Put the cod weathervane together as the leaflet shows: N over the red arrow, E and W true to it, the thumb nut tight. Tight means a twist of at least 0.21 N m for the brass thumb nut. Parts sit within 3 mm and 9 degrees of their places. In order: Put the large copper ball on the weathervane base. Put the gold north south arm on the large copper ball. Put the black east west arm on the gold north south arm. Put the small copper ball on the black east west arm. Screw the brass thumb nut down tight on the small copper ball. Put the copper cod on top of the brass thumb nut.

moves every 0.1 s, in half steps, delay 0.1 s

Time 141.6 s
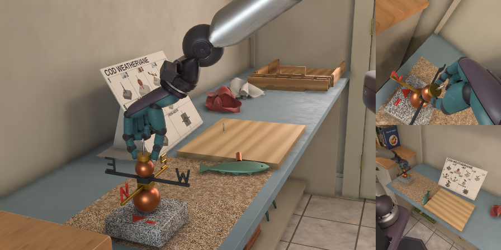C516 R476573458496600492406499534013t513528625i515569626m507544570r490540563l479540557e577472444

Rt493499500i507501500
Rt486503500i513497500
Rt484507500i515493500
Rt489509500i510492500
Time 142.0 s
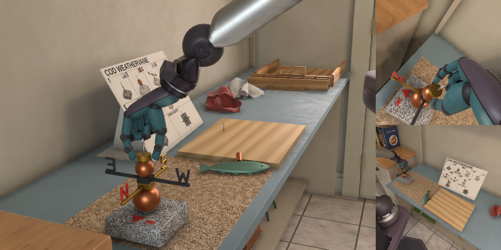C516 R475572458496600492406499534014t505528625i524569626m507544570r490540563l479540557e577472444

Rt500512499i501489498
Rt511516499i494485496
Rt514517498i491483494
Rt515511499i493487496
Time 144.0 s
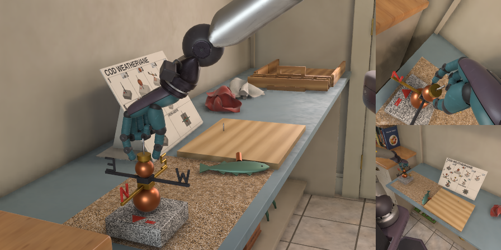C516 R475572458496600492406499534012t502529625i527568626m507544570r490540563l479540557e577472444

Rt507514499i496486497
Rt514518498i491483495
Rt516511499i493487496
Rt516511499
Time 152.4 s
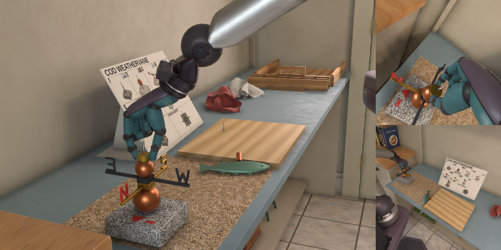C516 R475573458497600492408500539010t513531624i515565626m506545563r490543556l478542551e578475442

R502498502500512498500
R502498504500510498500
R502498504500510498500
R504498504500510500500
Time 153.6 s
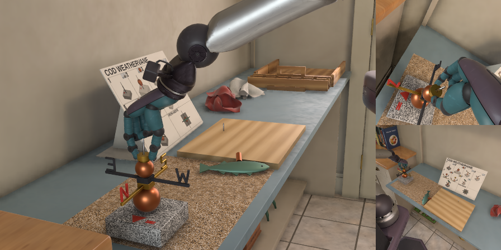C516 R475573458497600492416501554010t511531624i516565626m506545563r490543556l478542551e580482435

R504498504498508498500
R504498504498506498500
Rt514539480
R504498504500506500500
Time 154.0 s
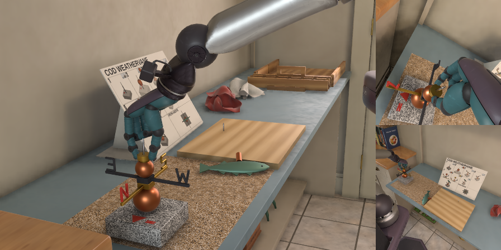C516 R475573458496600492418502557010t510531624i516565626m506545563r490543556l478542551e581484434

hold
R504498504500506498500
hold
R504498504500506498500t515540479
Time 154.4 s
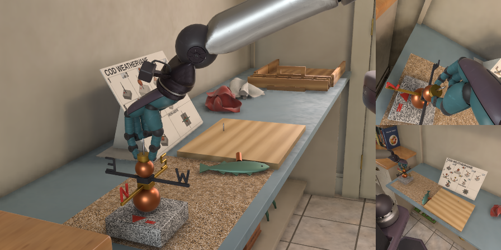C516 R475573458496600492419502559010t510531624i516565626m506545563r490543556l478542551e581485433

hold
R504498504500506500500
hold
R504498504500506500500t516540479i507461479
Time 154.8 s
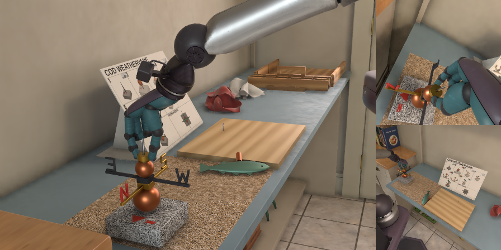C516 R475573458497600492420502560010t511531624i516565626m506545563r490543556l478542551e581486433

hold
R504498502500506498500
hold
R502498502500500500500
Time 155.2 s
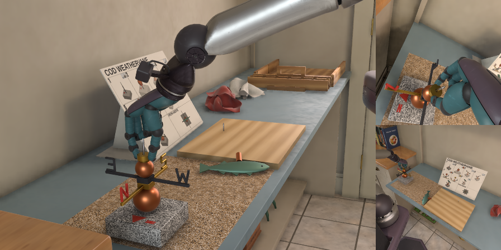C516 R475573458496600492421502562010t512530624i516565626m506545563r490543556l478542551e581486432

Rt516540479i507461480
hold
hold
hold
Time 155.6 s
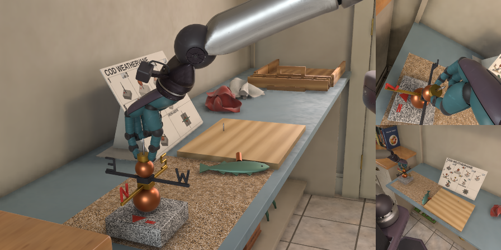C516 R475573458496600493421501561010t513530624i516565626m506545563r490543556l478542551e581486432

Rt508522492i503479493
Rt499500500i501500500
Rt499498500i500502500
Rt500496500i500504500
Rt501489500i499509500m500499503r500499502l500499502
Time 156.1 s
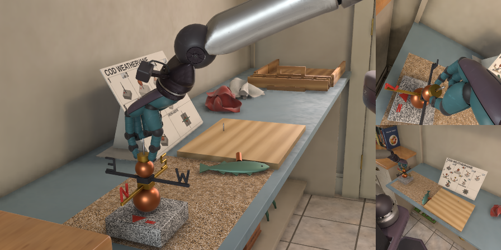C516 R475572458496600493421502561013t513528624i516567626m506545563r490543556l478542551e581486432

Rt502487499i500513499m500499506r501497503l500499504
Rt501492500i499507500r500498506l500499503
Ri500501500m500500506r500499504l501499505
Rm500500506r500500503
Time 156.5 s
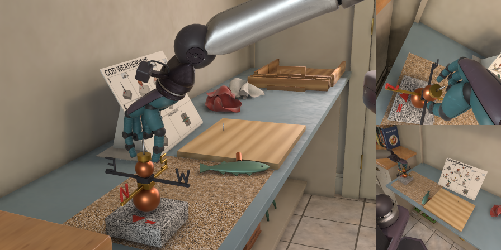C516 R475573458496600493421502562030t515517624i516578625m506544568r490540559l478540554e581486432

Rt500501500i500498500r500500502l501499504
Rr500500502
Rm500500501r500500502
Rr500500502l500500501
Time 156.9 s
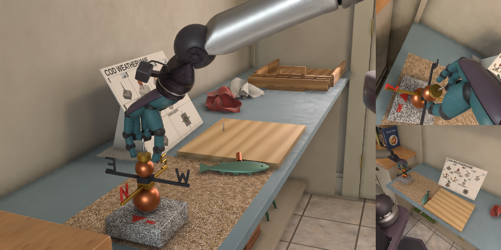C516 R475573458496600493421502562028t515517624i515576626m506544574r490540564l479539559e581486432

Rr500500502
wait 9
R502498502500494502500
R502498502500488502500
R502498502500484502500
R502498502500482502500
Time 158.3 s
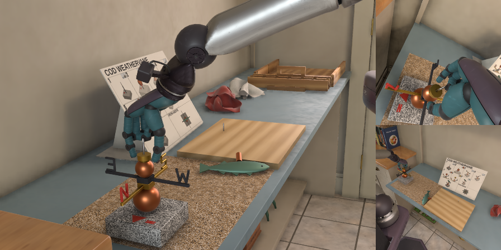C516 R475573458496600493420501560028t515517624i515576626m506544574r490540566l479539560e581486432

R502498504500482502500
R504498502500482502500
R502498502500482502500
R502498502500482502500
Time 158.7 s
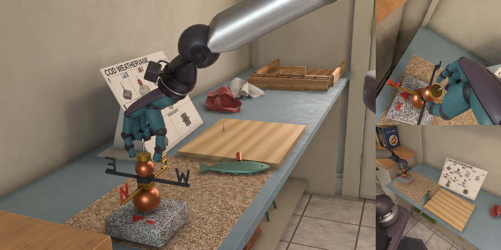C516 R475572458496600492414500552028t515517624i515576626m506544574r490540566l479539560e580481435

R502498502500482502500
R502498502500480502500
R502498502500480502500
R502498504500482500500
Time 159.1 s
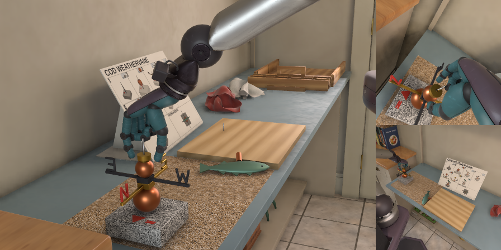C516 R475573458496600492410499543028t515517624i515576626m506544574r490540566l479539560e579477439

R502498504500488500500
hold
hold
hold
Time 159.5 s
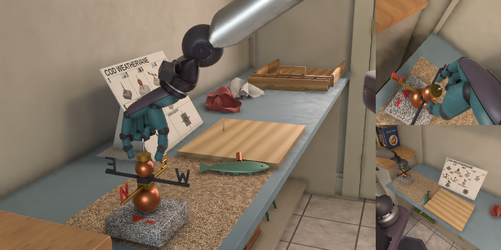C516 R475573458496600492406499535028t515517624i515576626m506544574r490540566l479539560e577473444

hold
R505480508
R511462517
R529446538500504502500
R552446561502512502500t500494500i500506499
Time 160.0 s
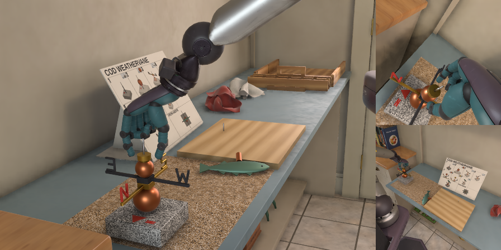C516 R476571459496600492406499535028t515517624i515576626m506544574r490540566l479539560e578471444

R576464587504528502500t500493500i500507499
R595490604504544504500i500507500
R604514613506562504500
R606528617508574505500e558586400
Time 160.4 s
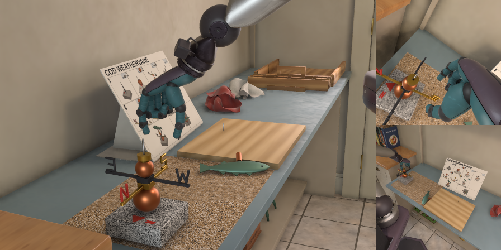C516 R485564470494600494411498546037t515512624i515582625m506544574r490540566l479539560e586465444

R606534617512584505500
R604536617514590503500
R604536619514594503500
R604540621514594501500
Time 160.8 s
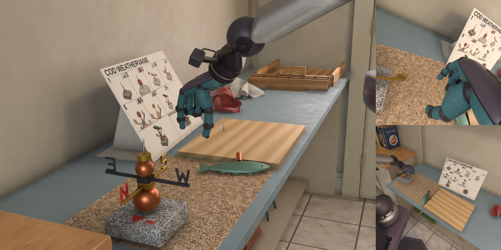C516 R502570488491600502438493578039t515511624i515584626m506544574r490540566l479539560e594480429

R604542623514592499500
R604544621514588497500
R600544618514582495500
R595546610512572495500
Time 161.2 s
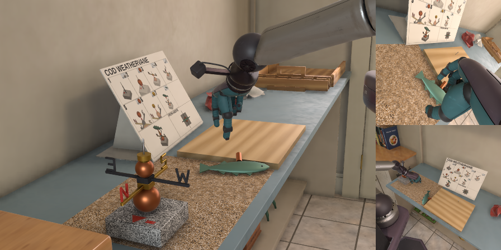C516 R518576508495599513483487598039t515511624i515584626m506544574r490540566l479539560e593501421

R584548595508556495500
R573550579506542496500e451556517
R554554559504526498500e463548514
R537554540e477546510
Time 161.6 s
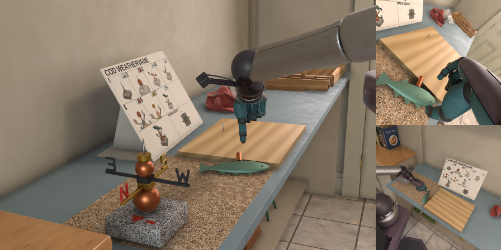C516 R532584524503598518517481597039t515511624i515584626m506544574r490540566l479539560e584512423

R520542523e484526507
Re492518505
hold
R502502502
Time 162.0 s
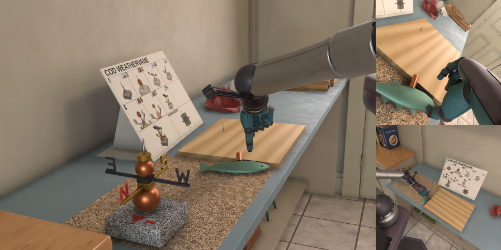C516 R536591529504598519523480595039t515511624i515584626m506544574r490540566l479539560e581517424

hold
hold
hold
R488524505502502500500
R474548508504502498500
